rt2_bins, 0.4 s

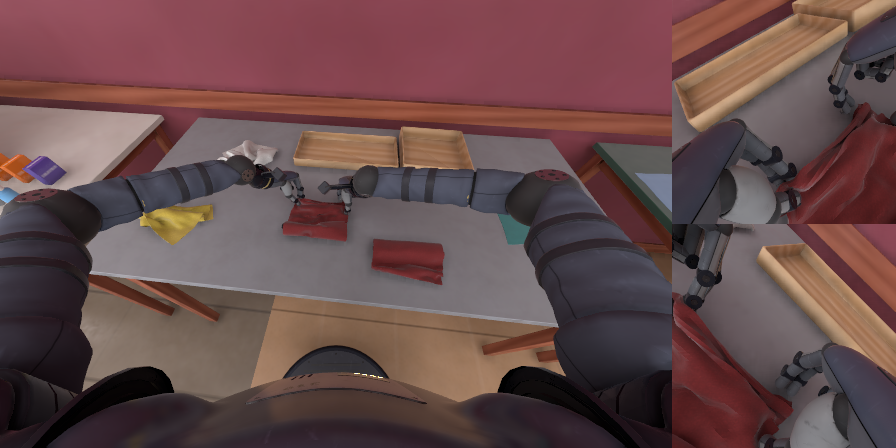R 608 -28 23, 0 7 -100, 98 20 1, 48, tips 15 15 124, 23 78 125, 7 78 125, -10 40 66, -21 39 60. L 614 119 35, -14 -31 -94, -91 41 0, 0, tips 15 -36 125, 24 -49 125, 8 -49 126, -10 -43 56, -22 -42 51. Base. Head 0 54. Camera 123 0 584, 58 0 -81, 0 -100 0

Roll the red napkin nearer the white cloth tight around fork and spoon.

0 129 139 135 127 128 120 128 128 128 128 128 128 128 128 128 128 128 128 128 128 128 128 128 128 128 128 128 128 255 128 128 128 128 128 128 128 128 128 128 128 128 128 128 128 128 128 128 128 128
